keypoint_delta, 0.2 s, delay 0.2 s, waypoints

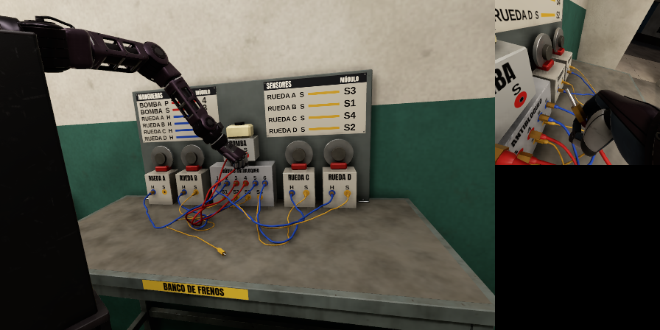R -46 239 996, 7 89 44, 90 14 -42, 0, tips 15 35 90, 16 42 91, 5 38 53, -8 36 47, -18 35 43. Base. Camera 423, -2 22 97, 100 7 0

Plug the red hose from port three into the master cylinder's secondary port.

R498509475500499502500499502t502513492i503487491m500499501r500499500l500499501
